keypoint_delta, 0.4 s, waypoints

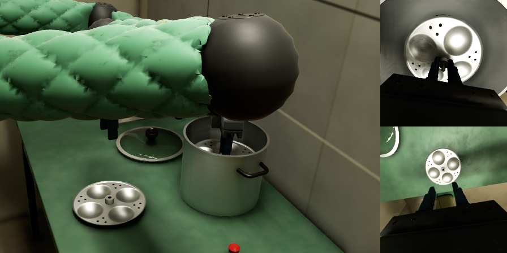R -150 484 892, 0 100 0, 48 0 -88, 42. L 132 578 981, -1 100 0, 10 0 -99, 20. Base. Camera 1485, 3 46 89, 100 -7 0

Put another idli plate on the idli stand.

R500500501500500499500500499 L499528501500500518504500478 B500500500
